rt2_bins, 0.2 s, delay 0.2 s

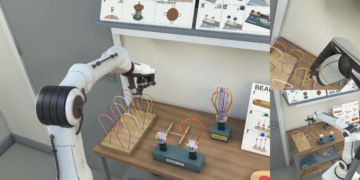R 653 -85 261, 1 0 -100, 91 -42 1, 0, tips 21 55 177, 24 75 179, 9 62 100, -14 57 89, -30 56 81. Base. Camera -477 -362 1098, 79 21 -57, 15 -98 -14

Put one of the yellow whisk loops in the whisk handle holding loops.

0 116 105 153 127 128 145 255 128 128 128 128 128 128 128 128 128 128 128 128 128 128 128 128 128 128
